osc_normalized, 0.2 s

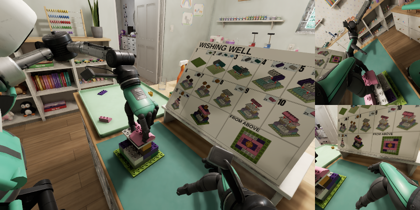R 463 -292 63, 0 70 -72, 100 0 0, 96, tips 15 -12 123, 21 106 124, 4 106 125, -13 107 122, -28 104 102. L 417 -117 117, -2 -2 -100, 5 100 -2, 27, tips 14 -17 124, 15 -74 125, 6 -45 62, -10 -43 56, -22 -42 51. Camera 222 -382 393, 63 62 -48, 72 -70 4

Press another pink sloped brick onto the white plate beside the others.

[0.000, 0.000, 0.000, 0.000, 0.000, 0.000, -1.00, 0.000, 0.000, 0.000, 0.000, 0.000, 0.000, 0.000, 0.000, 0.000, 0.000, 0.000, 0.000, 0.000, 0.000, 0.000, 0.001, 0.002, -0.012, 0.000, 0.000, 0.000, 0.74, 0.000, 0.000, 0.000, 0.000, 0.000, 0.000, 0.000, 0.000, 0.000, 0.000, 0.000, 0.000, 0.000, 0.000, 0.000]
